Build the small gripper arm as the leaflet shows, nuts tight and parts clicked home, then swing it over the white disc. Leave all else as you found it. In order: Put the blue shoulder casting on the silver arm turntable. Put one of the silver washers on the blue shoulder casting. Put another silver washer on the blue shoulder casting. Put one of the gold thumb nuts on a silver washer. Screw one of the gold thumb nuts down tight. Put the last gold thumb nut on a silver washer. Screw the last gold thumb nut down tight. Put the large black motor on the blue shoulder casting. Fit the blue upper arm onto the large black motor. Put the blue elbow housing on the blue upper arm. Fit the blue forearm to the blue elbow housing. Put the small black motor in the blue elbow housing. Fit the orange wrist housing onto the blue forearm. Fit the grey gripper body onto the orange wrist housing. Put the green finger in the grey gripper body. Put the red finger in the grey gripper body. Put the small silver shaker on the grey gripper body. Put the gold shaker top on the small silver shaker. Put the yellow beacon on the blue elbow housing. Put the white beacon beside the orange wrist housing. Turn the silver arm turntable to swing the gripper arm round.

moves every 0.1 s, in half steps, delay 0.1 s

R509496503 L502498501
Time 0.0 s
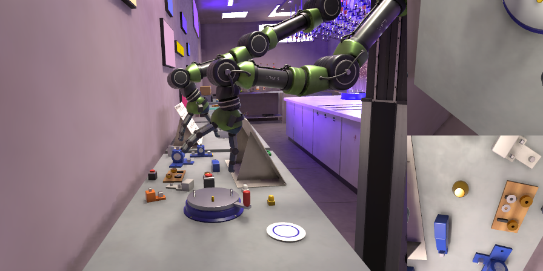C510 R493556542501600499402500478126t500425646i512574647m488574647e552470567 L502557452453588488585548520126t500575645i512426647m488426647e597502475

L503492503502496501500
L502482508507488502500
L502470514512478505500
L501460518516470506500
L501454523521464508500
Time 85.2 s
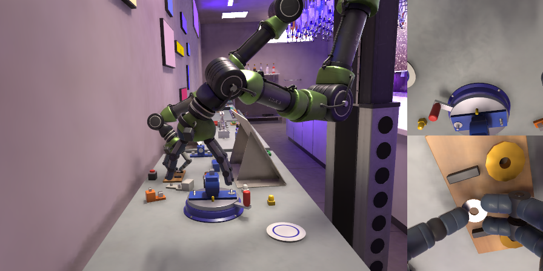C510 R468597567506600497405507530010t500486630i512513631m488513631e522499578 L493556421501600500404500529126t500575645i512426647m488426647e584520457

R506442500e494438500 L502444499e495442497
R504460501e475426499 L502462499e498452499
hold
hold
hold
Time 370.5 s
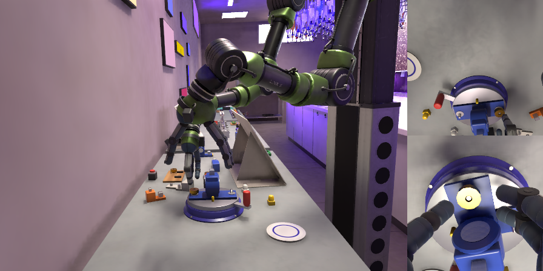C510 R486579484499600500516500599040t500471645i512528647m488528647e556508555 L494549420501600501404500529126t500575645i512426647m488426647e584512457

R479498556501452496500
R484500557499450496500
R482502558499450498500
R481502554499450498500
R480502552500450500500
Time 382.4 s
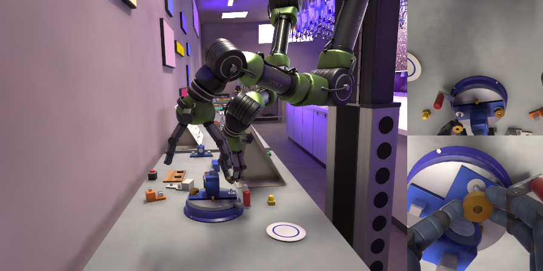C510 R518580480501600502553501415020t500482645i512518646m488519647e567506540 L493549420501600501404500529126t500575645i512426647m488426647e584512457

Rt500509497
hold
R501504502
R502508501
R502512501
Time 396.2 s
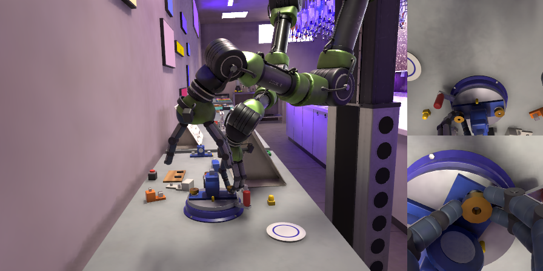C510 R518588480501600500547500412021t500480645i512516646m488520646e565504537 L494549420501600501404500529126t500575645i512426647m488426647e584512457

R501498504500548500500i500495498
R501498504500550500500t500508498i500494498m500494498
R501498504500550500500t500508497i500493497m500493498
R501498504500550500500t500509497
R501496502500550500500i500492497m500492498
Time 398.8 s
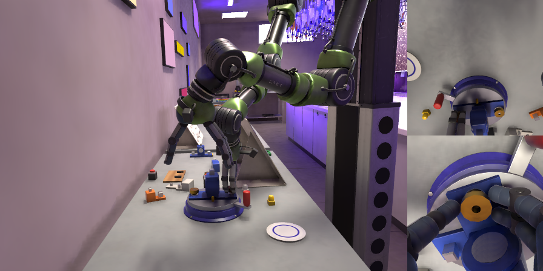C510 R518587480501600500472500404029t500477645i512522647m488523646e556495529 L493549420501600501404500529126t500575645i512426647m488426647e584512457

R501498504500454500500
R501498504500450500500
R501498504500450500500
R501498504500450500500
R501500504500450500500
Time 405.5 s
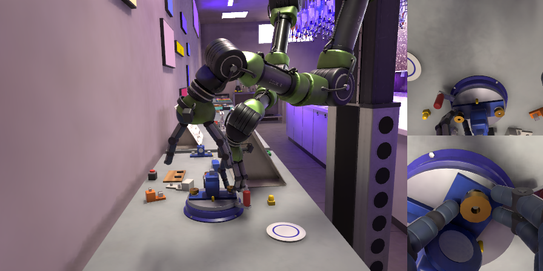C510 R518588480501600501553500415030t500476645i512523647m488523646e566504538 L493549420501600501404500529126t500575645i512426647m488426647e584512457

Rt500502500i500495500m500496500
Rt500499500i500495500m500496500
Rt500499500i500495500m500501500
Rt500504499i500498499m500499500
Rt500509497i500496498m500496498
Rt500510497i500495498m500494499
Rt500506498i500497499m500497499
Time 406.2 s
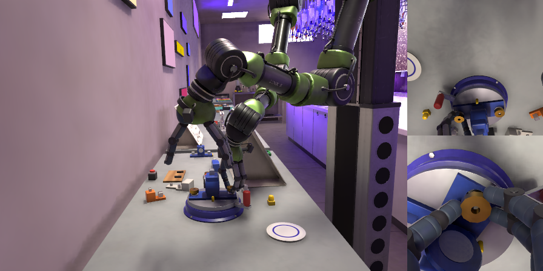C510 R518588480501600501553500415021t500480645i512516647m488520646e566504538 L493549420501600501404500529126t500575645i512426647m488426647e584512457

R501498502500502500500t500506498i500496498m500496499
R502498501500516500500t500507498i500495498m500495498
R502498501500532500500i500494498
R502498501500544500500
R501498502500548500500t500508498
R501496502500550500500
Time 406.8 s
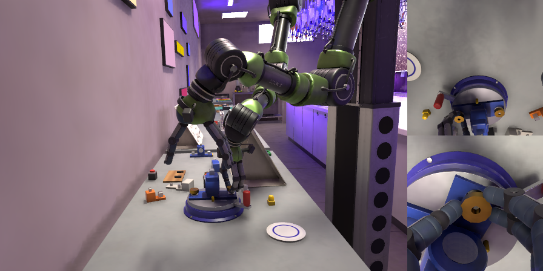C510 R518588480501600501538500407021t500480645i512516646m488519646e563502535 L493549420501600501404500529126t500575645i512426647m488426647e584511457

R501496502500550500500
R502496501500550500500t500509497i500494498m500494499
R502496501500550500500t500510496m500493498
R502496501500550500500t500511496i500492497m500492498
R502496501500550500500
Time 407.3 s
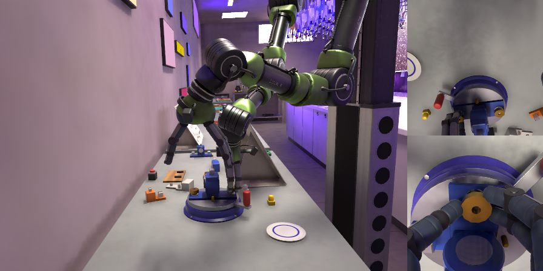C510 R519588480501600500503500400020t500481645i512516646m488519646e559498531 L493549420501600501404500529126t500575645i512426647m488426647e584512457

R502496501500550500500
R501496502500548500500
R501496502500534500500
hold
hold
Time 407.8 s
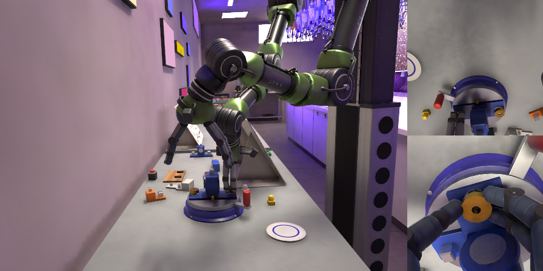C510 R519588480501600500472500404020t500481645i512516646m488519646e556495529 L494549420501600501404500529126t500575645i512426647m488426647e584512457

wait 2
Rt500508497i500495498m500494498
Rt500503499i500498499m500498499
Rt500499500i500501500m500501500
Rt500498500i500502500m500502500
Rt500497500i500503500m500503500
Ri500503500m500504500
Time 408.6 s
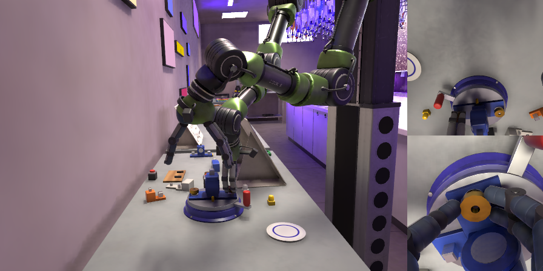C510 R518587479501600500471500404025t500477645i512518646m488521646e555495529 L494549420501600501404500529126t500575645i512426647m488426647e584511457

Rt500498500i500503500m500502500
Rt500499500i500504500
R504500505500498500500
R504500505500484500500
R504500505500470500500
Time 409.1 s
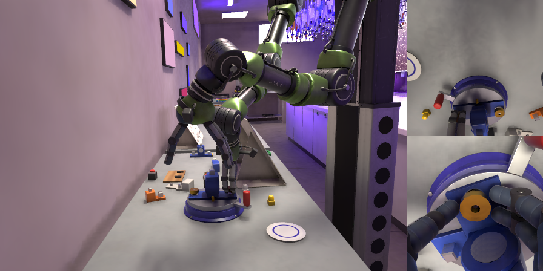C510 R518587480501600500472501404030t500476645i512522646m488523646e555495529 L493549420501600501404500529126t500575645i512426647m488426647e584512457

R501498504498458501500i500501500
R501498504498452501500
R501498504500450500500
R501498504500450500500
R501498502501450502500
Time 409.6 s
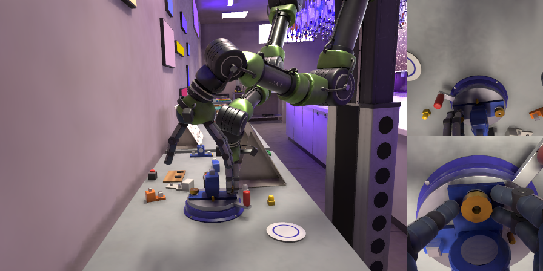C510 R518587480502600500505500400031t500476645i512523646m488523646e560498531 L494549420501600501404500529126t500575645i512426647m488426647e584512457

R501500504501450502500
R501498502501450502500
R501498504500450500500
R501498504500450500500
R501500504500452500500
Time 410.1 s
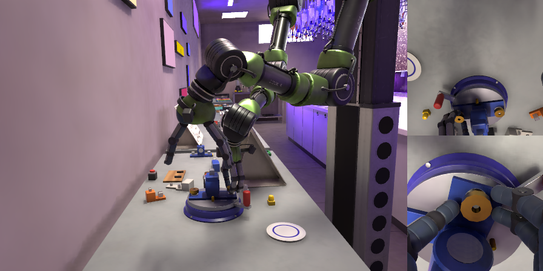C510 R518588480501600501536500407031t500476645i512523646m488523646e563502534 L494549420501600501404500529126t500575645i512426647m488426647e584512457

R501500504500466500500
hold
hold
R502498501
hold
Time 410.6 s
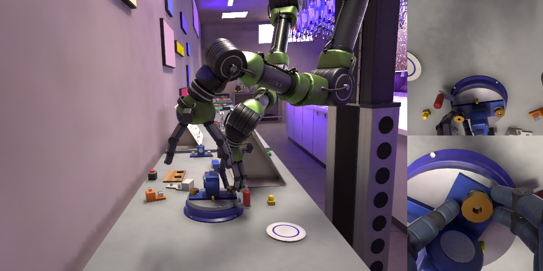C510 R518588480501600501553500415031t500476645i512523646m488523646e566504538 L493549420501600501404500529126t500575645i512426647m488426647e584511457

hold
Rt500505500i500495500m500496500
hold
Rt500505500m500496500
Rt500501500i500495500m500499500
R501498502498508501500i500495500m500501500
R501500502498524501500i500495500
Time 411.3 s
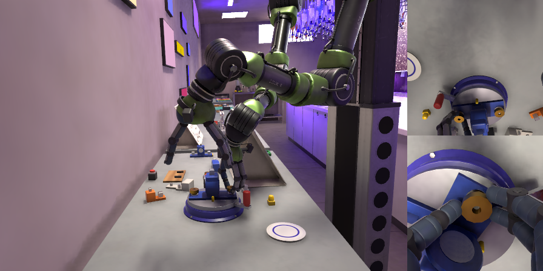C510 R518588480501600501553500415023t500479646i512518647m488521647e566504538 L493549420501600501404500529126t500575645i512426647m488426647e584512457

R503500503500538500500t500505498i500499499m500497499
R502498501500546500500t500509497i500497498m500494498
R503498503500548500500
R502496501500550500500t500506498m500496499
R503496503500550500500t500506498m500495499
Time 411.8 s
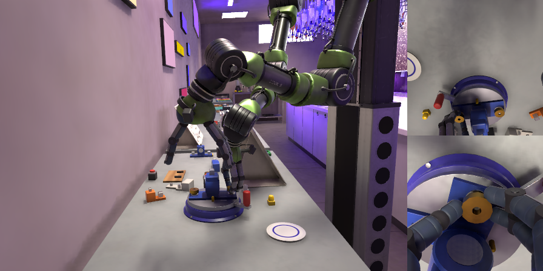C510 R518588480501600500528500404021t500481645i512517646m488520646e562501534 L493549420501600501404500529126t500575645i512426647m488426647e584512457

R503496503500550500500t500507498i500496499m500494499
R503498503500550500500t500508498i500495499
R502498501500550500500
R502496501500550500500i500495498
R502496501500550500500t500508497
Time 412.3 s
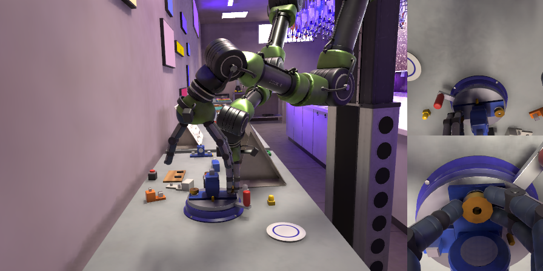C510 R519588480501600500496500400021t500481645i512517646m488520647e559498531 L494549420501600501404500529126t500575645i512426647m488426647e584512457

R501496504500542500500i500495498m500493498
hold
hold
R501496504500504500500t500508497i500494498
hold
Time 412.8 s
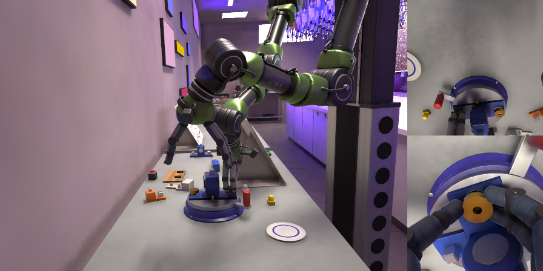C510 R519588480501600500471500404020t500481645i512517646m488520647e556496530 L493549420501600501404500529126t500575645i512426647m488426647e584512457

Rt500509497m500492497
Rt500507498i500495499m500494498
Rt500502499i500498499m500498499
Rt500499500i500501500m500501500
Rt500498500i500502500m500502500
Rt500497500i500503500m500503500
Rt500497500i500503500m500503500
Rm500502500
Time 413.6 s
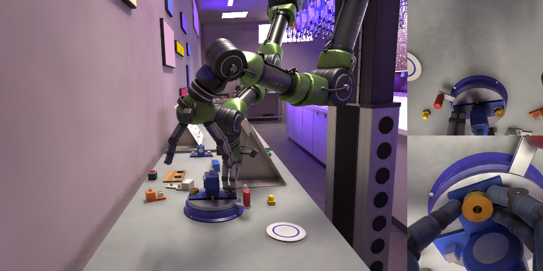C510 R519588480501600500471500404026t500479645i512520646m488523647e556495530 L494549420501600501404500529126t500575645i512426647m488426647e584512457

Rm500501500
R502498501500498500500t500499500i500502500m500499500
R502498501500484500500t500499500
R502498501500468500500t500499500
R503498503500456500500t500499500i500501500
R503498503500452500500
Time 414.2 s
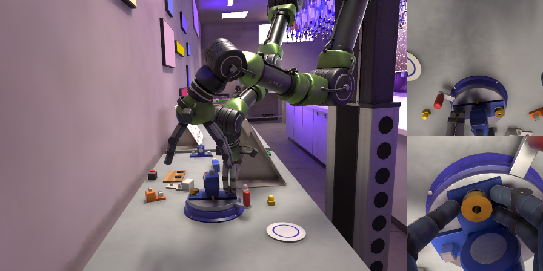C510 R518588480501600500481500402030t500476645i512523647m488523647e557496530 L493549420501600501404500529126t500575645i512426647m488426647e584512457

R504500505500450500500
R501498504500450500500
R499498504500450500500
R501498504500450500500
R501500502499450502500
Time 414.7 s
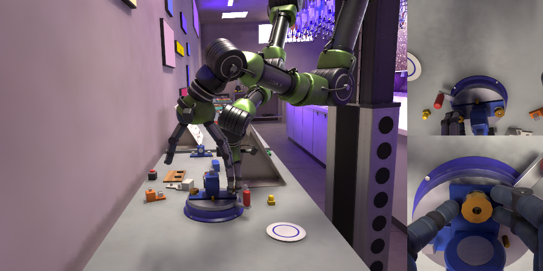C510 R519588480502600501513500401031t500476645i512523647m488523647e561499532 L494549420501600501404500529126t500575645i512426647m488426647e584512457

R501500504499450502500
R501500502501452502500
R501498504500454500500
R501498502500466500500
hold
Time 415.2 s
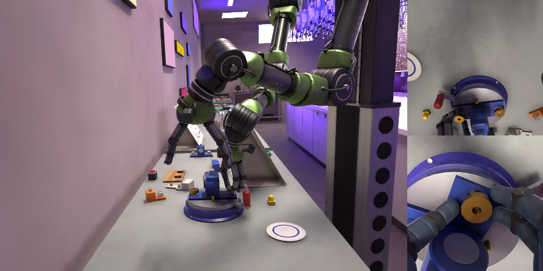C510 R518588480501600501548500413031t500476645i512523647m488523647e566504537 L494549420501600501404500529126t500575645i512426647m488426647e584512457

hold
hold
hold
Rt500504500i500496500m500496500
Rt500505500i500495500m500495500
Ri500495500m500495500
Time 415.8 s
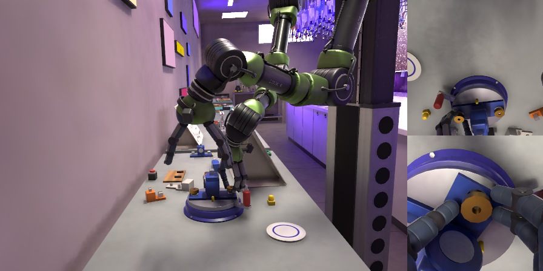C510 R518588480501600501553500415028t500477645i512522647m488522647e566504538 L493549420501600501404500529126t500575645i512426647m488426647e584511457

Rt500505500i500495500m500498500
R501498504500502500500t500499500i500495500m500500499
R503498503500516500500t500499500i500495500
R502498501500532500500t500504499i500498499m500495499
R502498501500544500500t500509497i500495497m500492498
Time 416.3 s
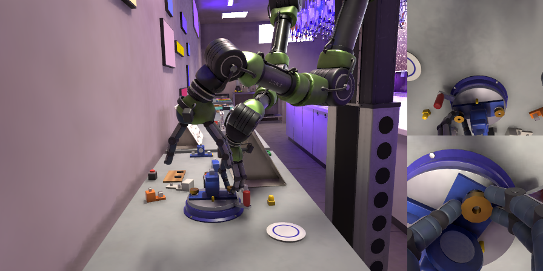C510 R519588480501600501549500413023t500479646i512517647m488521646e565504537 L494549420501600501404500529126t500575645i512426647m488426647e584512457

R501498502500548500500t500509497
R501498502500550500500i500495498
R501498502500550500500
R501498502500550500500t500508497m500493498
R501498502500550500500t500509497i500494498m500492498
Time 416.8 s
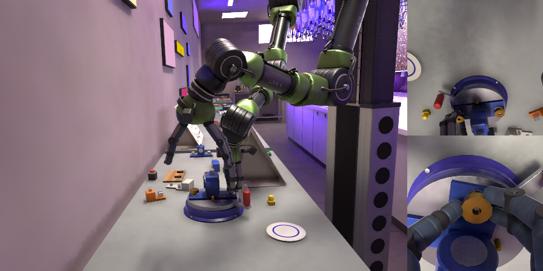C510 R519588480501600501517500402020t500481645i512516646m488520646e561499532 L493549420501600501404500529126t500575645i512426647m488426647e584512457

R501496502500550500500t500510497i500493498m500491498
R501496502500550500500m500490497
R501496504500550500500
R501496504500548500500m500491497
R501496504500534500500
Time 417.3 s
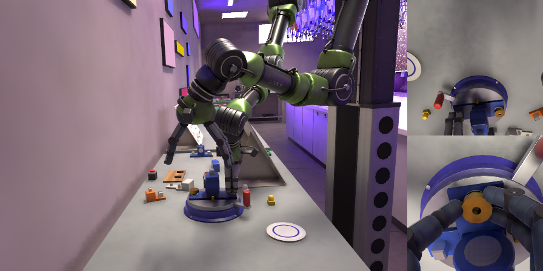C510 R519588480501600500486500401020t500481645i512516646m488519646e557496530 L494549420501600501404500529126t500575645i512426647m488426647e584512457

hold
hold
hold
hold
Rt500508498i500495499m500493498
Rt500503499i500498499m500498499
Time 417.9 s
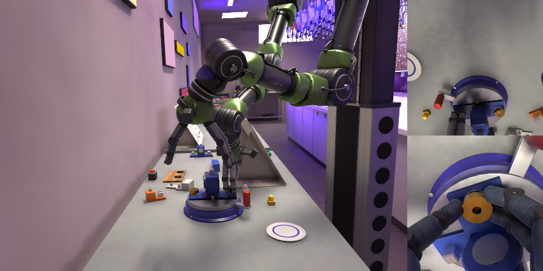C510 R519588480501600500471501404023t500480646i512517647m488521647e556495529 L494549420501600501404500529126t500575645i512426647m488426647e584512457

Rt500499500i500501500m500501500
Rt500498500i500502500m500502500
Rt500497500i500503500m500503500
Rt500497500i500503500m500503500
Ri500503500
Rm500501500
hold
Rt500499500i500502500
R503498503498498501500
R501500504498484501500
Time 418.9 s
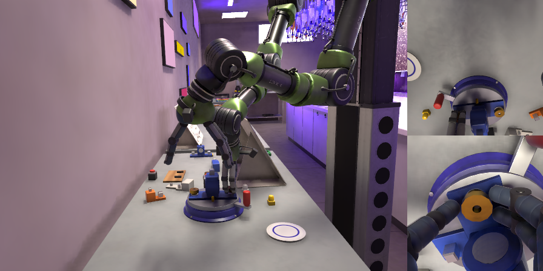C510 R518588480501600500471501404030t500476646i512522647m488524647e556495529 L493549420501600501404500529126t500575645i512426647m488426647e584512457

R501500504500470500500i500501500
R501498502500458500500
R503498503500452500500
R503498503500450500500
R501498504501450502500
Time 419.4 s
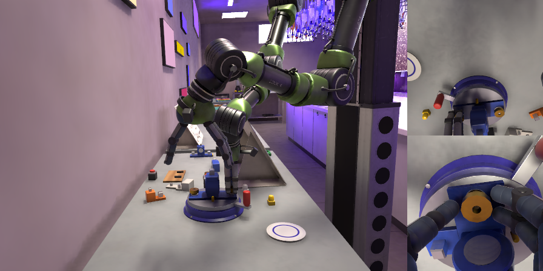C510 R519588480502600500498500400031t500476646i512523647m488524647e559498531 L493549420501600501404500529126t500575645i512426647m488426647e584512457

R501498504501450502500
R501500504500450500500
R501498502500450500500
R501498502500450500500
R501498502499450502500
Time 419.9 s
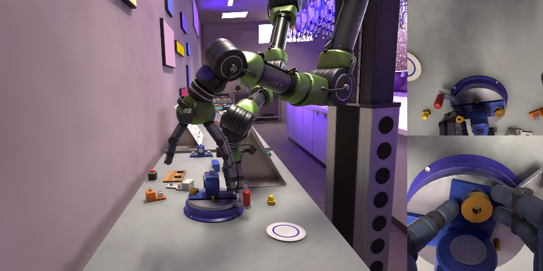C510 R518588480502600501530500405031t500476646i512523647m488524647e562501534 L494549420501600501404500529126t500575645i512426647m488426647e584512457

R501498502499454502500
R501498504500466500500
R503498503500482500500
hold
hold
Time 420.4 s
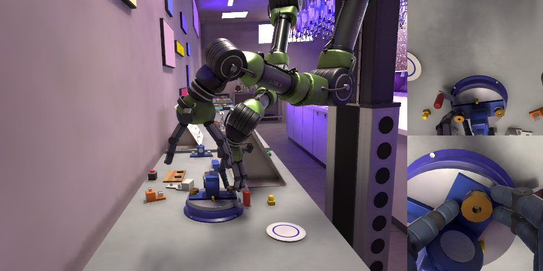C510 R518588480501600501553500415031t500476646i512523647m488524647e566504538 L494549420501600501404500529126t500575645i512426647m488426647e584511457

hold
Rt500504500i500495500m500495500
Rt500505500
Rt500505500i500495500m500494500
Rt500505500i500494500m500494500
R501498502500502500500t500500499i500495500m500499500
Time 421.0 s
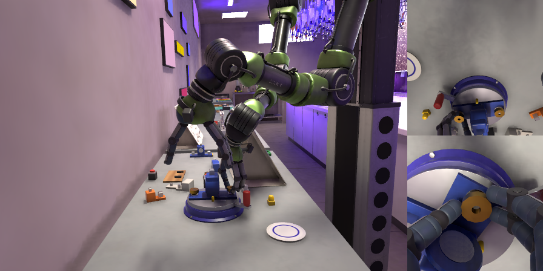C510 R518588480501600501553500415023t500480646i512518647m488520647e566504538 L493549420501600501404500529126t500575645i512426647m488426647e584511457

R501498504500516500500i500497499m500500499
R501498504500532500500t500506498m500495498
R501498504500544500500t500510497i500495498m500491497
R501498502500548500500
R502498501500548500500i500494498
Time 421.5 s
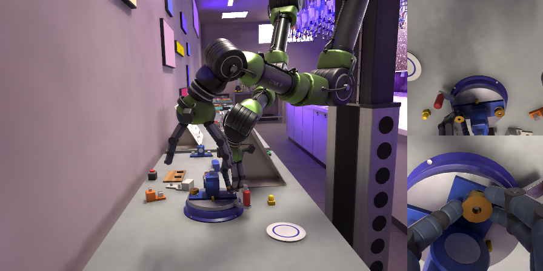C510 R518588480501600501534500406021t500481645i512517647m488519647e564502535 L494549420501600501404500529126t500575645i512426647m488426647e584512457

R502498501500550500500t500508498
R502496501500550500500
R502496501500550500500
R501496502500550500500
R501496502500550500500
